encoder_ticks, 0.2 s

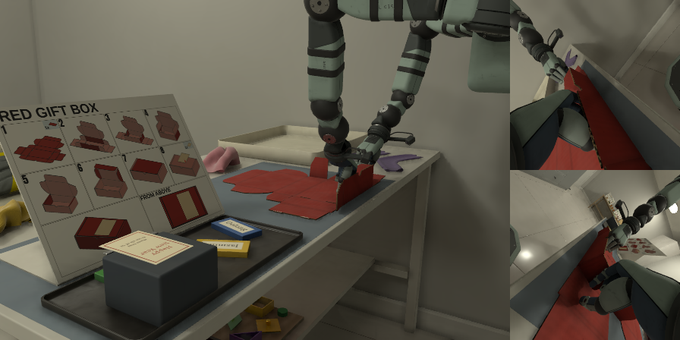R joints 98 29 8 99 -34 -11 -113, 413 -153 803, 15 16 -98, 4 98 17, 11, tips 12 23 105, 13 56 105, 5 36 62, -8 34 55. L joints 99 7 17 102 -19 5 -95, 395 32 795, 8 0 -100, -4 100 0, 29, tips 12 -10 104, 13 -68 105, 5 -36 62, -9 -34 55. Torso joints 786. Base. Camera -48 1101 1123, 54 -81 -23, -83 -56 1
3166,2384,2142,3174,1665,1921,757,11,12,23,105,13,56,105,5,36,62,-8,34,55,3179,2132,2246,3210,1831,2100,969,29,12,-10,104,13,-68,105,5,-36,62,-9,-34,55,786,0,0,2048

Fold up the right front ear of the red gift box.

3226,2315,2167,3219,1788,1987,933,15,12,21,105,13,58,105,5,36,62,-9,34,55,3148,2133,2242,3185,1824,2096,961,14,16,-19,104,13,-70,106,5,-36,62,-9,-34,55,785,0,0,2048
